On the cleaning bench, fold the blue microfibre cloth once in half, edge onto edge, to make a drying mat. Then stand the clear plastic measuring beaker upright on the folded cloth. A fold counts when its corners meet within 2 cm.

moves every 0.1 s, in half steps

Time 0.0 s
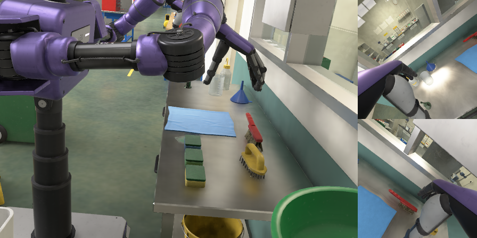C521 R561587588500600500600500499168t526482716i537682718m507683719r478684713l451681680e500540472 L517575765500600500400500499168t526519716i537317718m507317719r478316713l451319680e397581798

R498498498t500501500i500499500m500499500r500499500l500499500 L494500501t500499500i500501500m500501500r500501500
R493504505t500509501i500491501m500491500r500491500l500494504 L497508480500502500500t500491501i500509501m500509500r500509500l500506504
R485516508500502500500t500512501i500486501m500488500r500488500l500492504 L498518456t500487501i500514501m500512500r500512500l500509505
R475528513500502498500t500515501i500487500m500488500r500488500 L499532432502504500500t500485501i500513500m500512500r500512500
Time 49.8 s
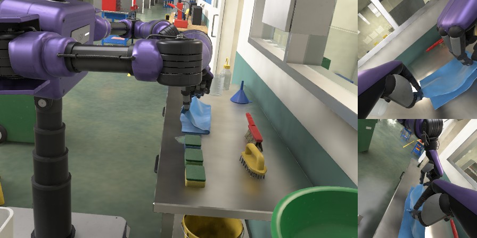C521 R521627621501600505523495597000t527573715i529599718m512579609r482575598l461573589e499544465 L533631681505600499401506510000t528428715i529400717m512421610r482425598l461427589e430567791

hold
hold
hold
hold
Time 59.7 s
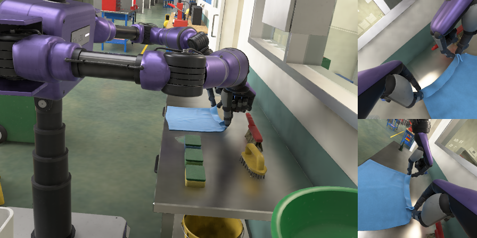C521 R570641619501600503538496593000t527570715i529600718m511577615r483573601l461572591e503554478 L562641680493600500401493507000t528431715i529400717m511421614r482428602l462429593e452571778

Rt498470503i498517501m500498516r500497510l502496513 Lt499529503i498480502m499502512r500503514l502504512
Rt499475503i498520502 Lt499525502i497480502r500501510
Rt500489501m500499505r500500503l501499507 Lt500511500m500500504r500500504l500500503
Rt500497500m500500503r500500504 Lt500503500i499497500m500500504r500500503l500500502
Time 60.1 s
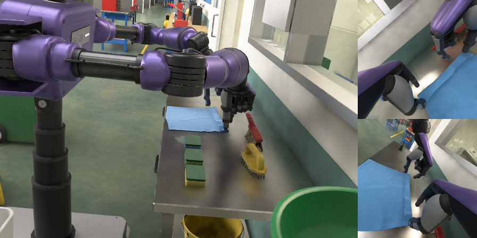C521 R570641619501600503538496593031t526541718i527621720m511576629r483572610l462568604e503554478 L562641680493600500401493507032t526458717i526377719m511422625r482430614l462431603e452571778

Lm500500504r500500502
Rr500500504 Lm500500503
Rr500499503 Lm500500503
Lm500501503
hold
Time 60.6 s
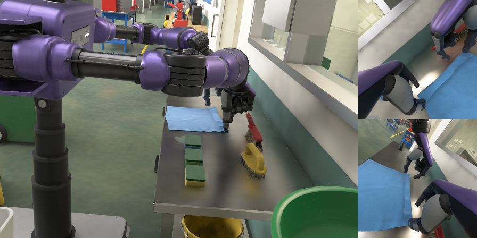C521 R570641619501600503538496592032t526541717i527623720m511576630r483570616l463568605e503554478 L562641680493600500401493507032t526459718i526377720m511424630r482430616l462432604e452571778

hold
hold
R496488501500504500500 L498494500
R496470501500510500500 L498486500
R492452499500520500500 L496474501
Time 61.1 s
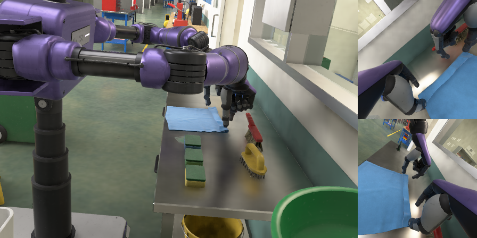C521 R570638619501600504543496590032t526541717i527623720m511576630r483570616l463568605e503552477 L562639680493600500401493507032t526459718i526377720m511424630r482430616l462432604e452571778

R483444494498526498500 L496468499500498498500
R475454493498530498500e497452504 L494464499
R473472493498532500500e497460508 L488464500500498500500
R473490491498534500500e498468512 L477466497502496498500
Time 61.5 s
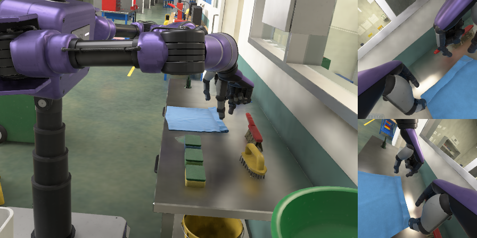C521 R566629618502600504564496577032t526541717i527623720m511576630r483570616l463568605e501539475 L560632680495600500400495505031t526459718i526377720m511424630r482430616l462432604e452568778

R468496490498534500500 L463472493501494494500
R462502487496532501500 L449486493501492494500
R462498489496532501500 L447494493499492494500
R460500489496534502500e503492524 L447504493499492496500
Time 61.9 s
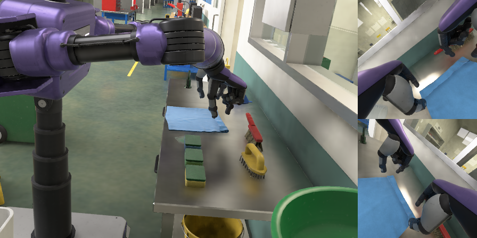C521 R559629615504600504582494557032t526541717i527623720m511576630r483570616l463568605e499533474 L551629678501600499400501499031t526459718i526377720m511424630r482430616l462432604e447568782

R460504489496534502500e504490532 L449510493500494498500
R462504489494532503500e505490538 L455516496502496500500
R464504490494532503500 L461520497502498502500
R465510492494532503500 L469526496501498504500
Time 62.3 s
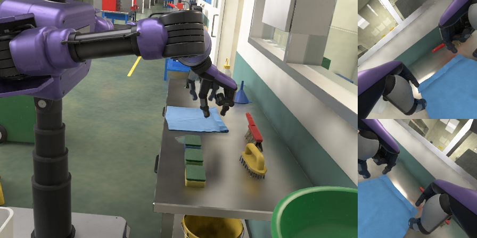C521 R551630613505600504594494533032t526541717i527623720m511576630r483570616l463568605e499529478 L542633677504600500400504495031t526459718i526377720m511424630r482430616l462432604e443569784

R465516492494532503500 L475526497
R463524493492530503500 L480526501500500502500e507510493
R459536497492524503500 L484522500e509506493
R464542499494520503500 L486518500
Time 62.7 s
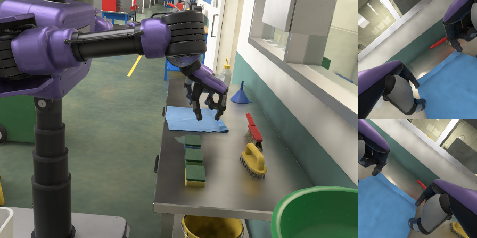C521 R544635612505600503599495512032t526541717i527623720m511576630r483570616l463568605e501530486 L539638677504600500400504495031t526459718i526377720m511424630r482430616l462432604e442571785

R472540500494516503500e509522539 L488514500
R482526500496510502500 L492510499500498500500
R488510502
hold
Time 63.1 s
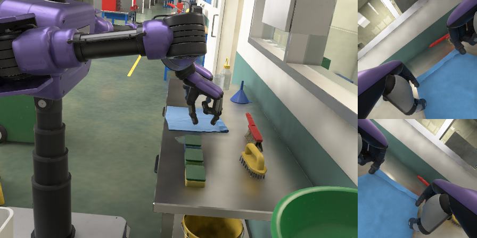C521 R541640611504600501600496506032t526541717i527623720m511576630r483570616l463568605e501531491 L537640677504600500400504494031t526459718i526377720m511424630r482430616l462432604e441571785

hold
hold
hold
hold
R498500500
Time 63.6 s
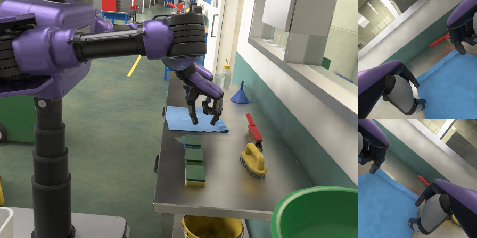C521 R541640611504600500600496506032t526541717i527623720m511576630r483570616l463568605e501531491 L538640677504600500400504494031t526459718i526377720m511424630r482430616l462432604e441571785

R498500500
hold
hold
R498500498 L496500501
R496512497500494500500 L494510499500494500500
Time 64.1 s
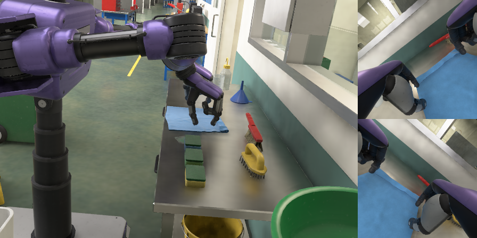C521 R541641611504600500600496507032t526541717i527623720m511576630r483570616l463568605e501532491 L537640677504600500400504493031t526459718i526377720m511424630r482430616l462432604e441571785

R493524495500486500500 L494522497500486500500
R495528495500488500500 L495526495500488500500
R498524496500492500500 L496522497502492500500
R496518501 L496516501
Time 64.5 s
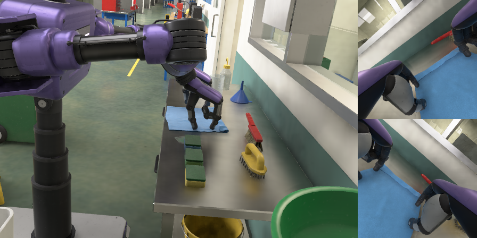C521 R541645610503600500599497515031t526542717i527623720m511576630r483570616l463568605e502535488 L537645677504600500401504485031t526458718i526377720m511424630r482430616l462432604e444574783

R496518499 L496514499
R498514498 L498512498
R498510500t501499501 L498508500
R498508500 L498506502
